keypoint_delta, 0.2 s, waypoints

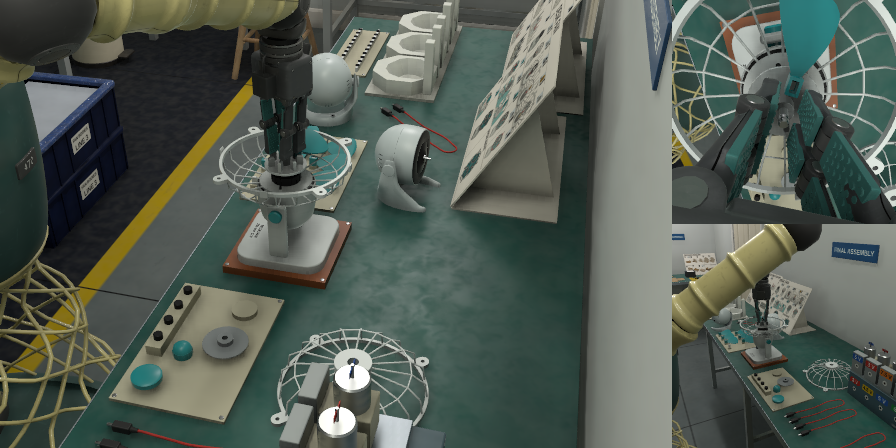R -84 637 1141, 0 100 0, 75 0 -66, 18. Base. Camera 844, 0 57 82, 100 1 0

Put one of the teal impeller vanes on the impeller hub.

R500497500503499497496499503
